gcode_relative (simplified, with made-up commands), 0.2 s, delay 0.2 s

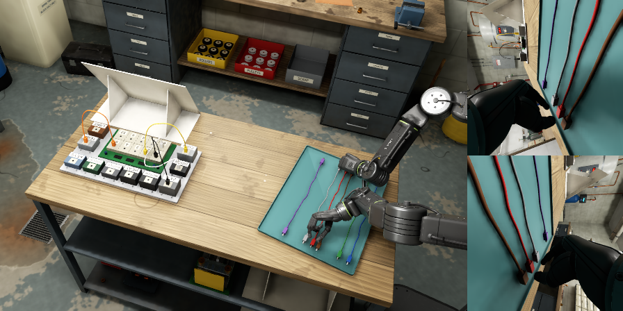R 556 -185 37, -1 -71 -71, 100 -2 0, 7, tips 13 25 105, 13 53 105, 5 36 63, -8 34 56, -18 33 50. L 565 169 37, 2 71 -71, -100 2 -1, 7, tips 12 -25 104, 13 -53 105, 5 -37 63, -8 -34 56, -18 -33 50. Base. Camera 524 951 1214, 28 -61 -74, -89 -46 5

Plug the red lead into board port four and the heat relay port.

T1 G91 G1 X0.0 Y1.1 Z-3.1 A0.0 B0.0 C0.0 S7.7
T2 G91 G1 X-0.7 Y-0.1 Z-4.0 A0.0 B0.6 C0.0 S7.1
